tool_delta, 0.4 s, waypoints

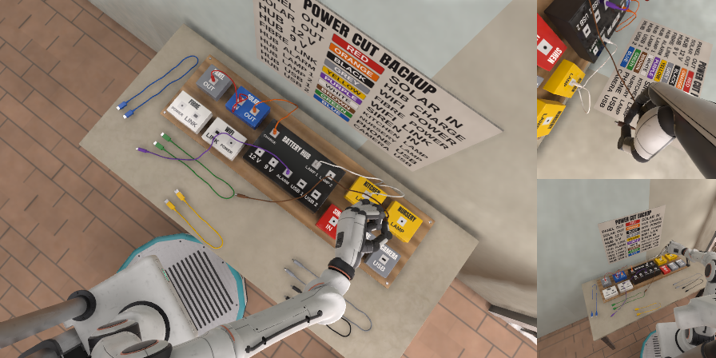R 315 1001 43, 91 31 27, -30 4 95, 0, tips 24 54 155, 26 79 157, 10 63 90, -14 60 81, -31 59 73. Base. Camera 1277, 0 99 15, 100 0 0

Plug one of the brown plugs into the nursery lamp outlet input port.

R530491558504503503501t501508496i502492496m500501499r500501499l500501499
